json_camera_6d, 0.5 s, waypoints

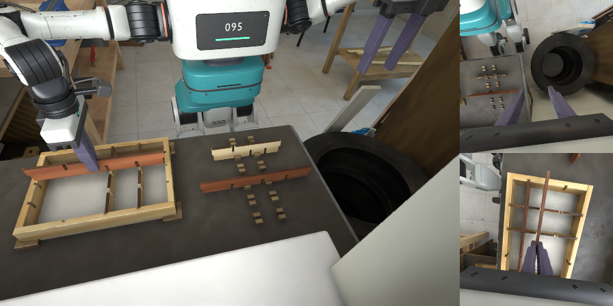R -325 26 592, -5 66 75, 22 74 -64, 5. L 338 -202 570, -5 66 75, 96 -16 21, 63. Base. Camera 576, 5 -66 -75
{"right": {"position": [-0.325, 0.026, 0.592], "rotation": [0.974, -0.134, 0.182, 0.221, 0.739, -0.637], "gripper": 0.005}, "left": {"position": [0.338, -0.202, 0.570], "rotation": [-0.264, -0.729, 0.631, 0.963, -0.164, 0.213], "gripper": 0.063}, "base": [0.000, 0.000, 0.000]}

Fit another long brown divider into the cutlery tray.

{"right": {"position": [-0.324, 0.031, 0.595], "rotation": [0.972, -0.140, 0.187, 0.229, 0.737, -0.636], "gripper": 0.000}, "left": {"position": [0.338, -0.202, 0.570], "rotation": [-0.264, -0.729, 0.632, 0.963, -0.164, 0.213], "gripper": 0.063}, "base": [0.000, 0.000, 0.000]}
